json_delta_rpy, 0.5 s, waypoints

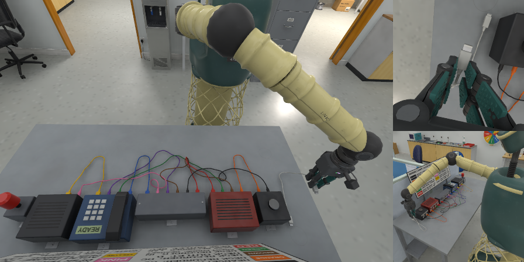R 753 264 982, 1 0 -100, -11 -99 0, 15. Base. Camera 1024 -234 1593, -64 7 -77, 3 100 6

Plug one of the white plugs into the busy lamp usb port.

{"arm": {"position": {"x": -101.4, "y": -7.8, "z": 153.1}, "rotation": {"roll": -0.1, "pitch": 0.6, "yaw": -3.3}, "grip": 0.00}}
